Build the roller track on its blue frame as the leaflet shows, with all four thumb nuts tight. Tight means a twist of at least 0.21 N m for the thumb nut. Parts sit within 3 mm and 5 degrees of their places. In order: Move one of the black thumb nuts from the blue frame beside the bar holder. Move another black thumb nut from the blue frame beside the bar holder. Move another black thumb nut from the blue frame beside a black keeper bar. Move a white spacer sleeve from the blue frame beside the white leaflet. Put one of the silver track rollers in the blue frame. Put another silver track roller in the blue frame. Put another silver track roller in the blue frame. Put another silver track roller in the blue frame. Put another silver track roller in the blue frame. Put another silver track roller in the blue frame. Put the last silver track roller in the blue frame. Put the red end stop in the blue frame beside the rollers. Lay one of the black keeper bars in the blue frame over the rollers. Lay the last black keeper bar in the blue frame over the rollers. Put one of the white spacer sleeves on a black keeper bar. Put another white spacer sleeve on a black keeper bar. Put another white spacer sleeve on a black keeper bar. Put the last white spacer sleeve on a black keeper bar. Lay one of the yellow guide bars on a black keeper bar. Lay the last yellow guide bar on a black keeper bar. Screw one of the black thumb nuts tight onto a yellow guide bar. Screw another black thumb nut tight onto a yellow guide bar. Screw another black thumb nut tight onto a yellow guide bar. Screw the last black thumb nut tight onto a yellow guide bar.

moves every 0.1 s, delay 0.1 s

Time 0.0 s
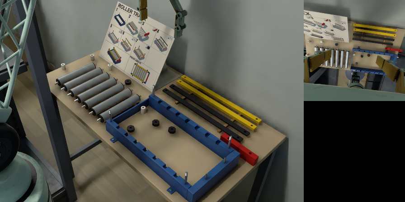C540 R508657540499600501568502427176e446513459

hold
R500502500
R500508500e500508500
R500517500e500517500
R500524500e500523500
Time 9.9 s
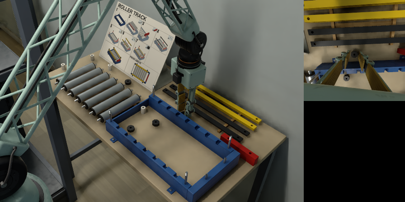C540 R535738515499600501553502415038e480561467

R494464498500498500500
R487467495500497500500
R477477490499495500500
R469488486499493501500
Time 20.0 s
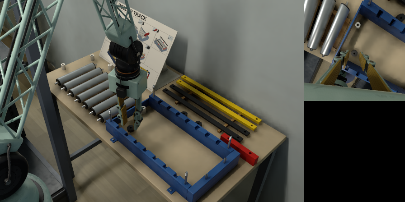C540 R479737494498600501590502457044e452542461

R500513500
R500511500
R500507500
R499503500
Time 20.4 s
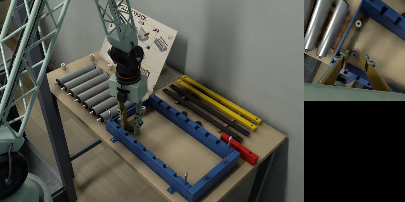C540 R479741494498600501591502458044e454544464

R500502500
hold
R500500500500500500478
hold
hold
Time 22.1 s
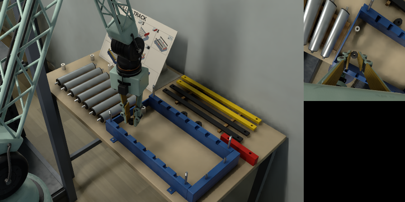C540 R481732498499600501591502458028e449540459

R525467537
R526468538
R527469540
R528471541
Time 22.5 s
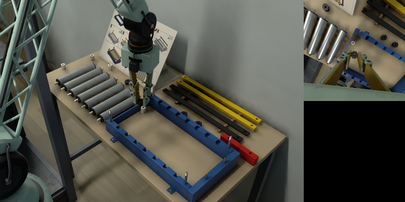C540 R492716514498600500591502458028e447538458

R528477542
R528487541
R525503537
R521517532
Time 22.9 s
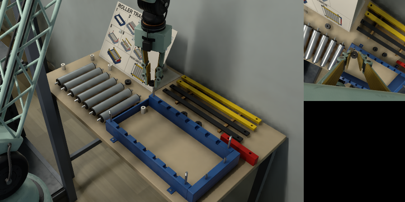C540 R504707530497600499591502458028e452544465

R516535524
R513546517
R508552510
R504549505
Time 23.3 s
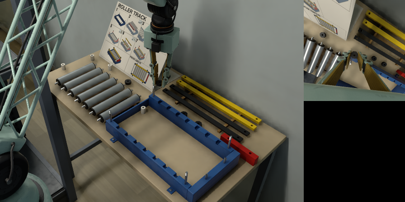C540 R510722539497600499591502458028e461555476

R501543501
R500535500
R499525500
R500515500
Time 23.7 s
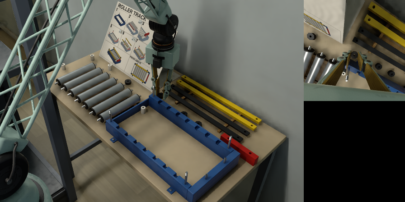C540 R511739540498600500591502458028e466562482

R500507500
hold
hold
hold
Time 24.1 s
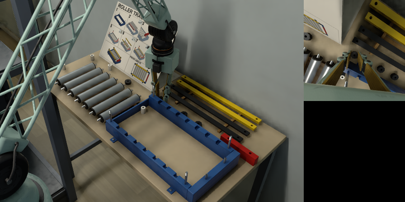C540 R511741540498600501591502458028e466563483

hold
R500501500500500500514
R500501500500500500509
hold
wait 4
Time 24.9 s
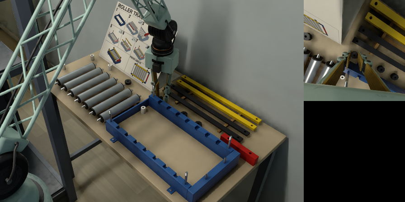C540 R511741540499600501591502458032e466563483

hold
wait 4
R500492500
R500483500500500500490
R501469500
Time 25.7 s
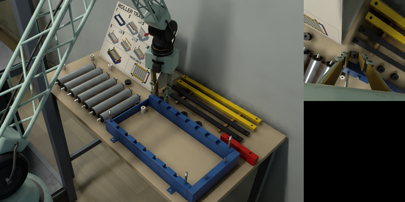C540 R511741540498600501591502458038e466563483

R501460500500499500500
R498450498500496501500
R495447496499493501500
R492450491499487500500
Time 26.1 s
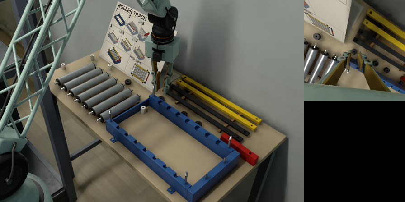C540 R511722539499600501592502461028e458551473

R488458486499480500500
R483471480499473501500
R480486477499468501500
R478499475499465501500
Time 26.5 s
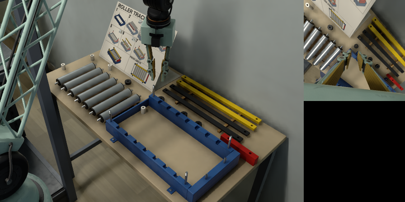C540 R505706533499600501600501491028e449541462

R478507474499465501500
R479516476499467501500
R480525478498469501500
R485533484499477501500
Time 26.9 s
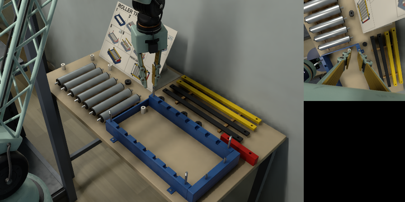C540 R496710523499600500592501540028e446539459

R491539490499485501500
R496538495499493500500
R498532499
R499523500
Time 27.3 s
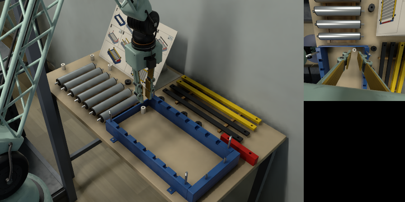C540 R492726519499600499582502557028e452545467

R500515500
R500507500
hold
hold
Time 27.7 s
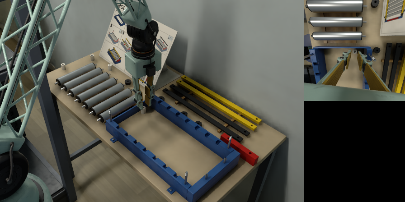C540 R492731519499600499582502557028e453547469

hold
hold
R500505499
R500511499
R500517499
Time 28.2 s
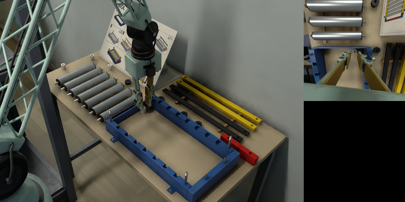C540 R492732519499600499582501557028e454547469

R500519499
R501516499
R501510500
hold
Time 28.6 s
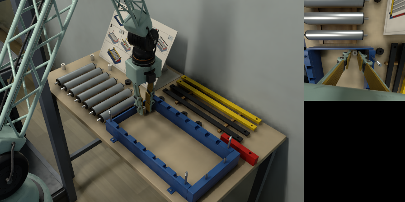C540 R492739519499600498582502557028e457551473

hold
hold
R500500500500500500485
hold
hold
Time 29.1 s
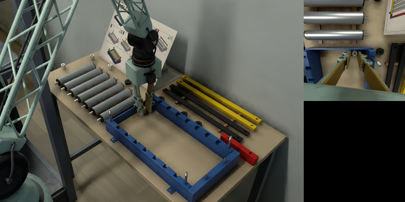C540 R493740519499600499582502557028e457552474

hold
hold
hold
R500500500500500500492
